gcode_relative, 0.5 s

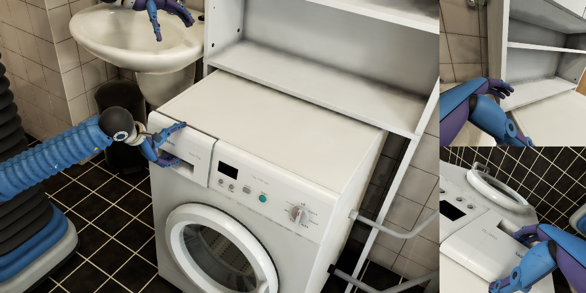R 750 298 107, 20 96 -19, -4 -19 -98, 93, tips 15 -9 143, 23 98 142, 6 99 142, -10 100 138. L 562 512 328, 78 -1 -63, -11 -99 -13, 116, tips 15 27 139, 23 -111 142, 6 -111 142, -11 -111 137. Camera 1348 -429 844, -42 66 -63, 82 56 5

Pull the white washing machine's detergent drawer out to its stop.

T1 G91 G1 X1.1 Y-81.7 Z1.1 A0.0 B0.0 C0.0 S78.1
T1 M100 (ring) 0.1 1.0 -0.5
T2 G91 G1 X0.0 Y-0.4 Z0.2
